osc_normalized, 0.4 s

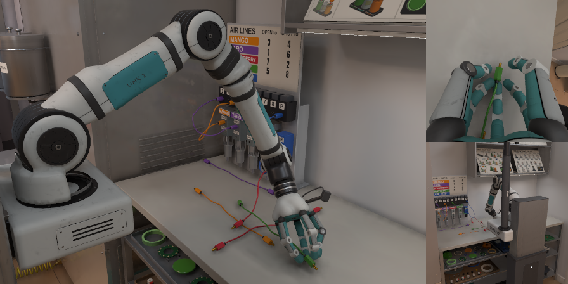R 568 -188 32, -17 -63 -76, -86 47 -20, 27, tips 0 -29 149, 41 -10 150, 11 19 150, -7 12 148, -12 -4 147. Base. Camera -85 -710 594, 55 77 -32, 81 -58 0

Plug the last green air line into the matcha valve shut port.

[0.000, 0.000, 0.000, 0.000, 0.000, 0.000, 0.88, 0.000, 0.095, -0.013, -0.076, 0.000, 0.000, -0.035, -0.070, -0.019, 0.000, 0.000, 0.000, 0.000, 0.000, 0.000, 0.000, 0.000, 0.000]
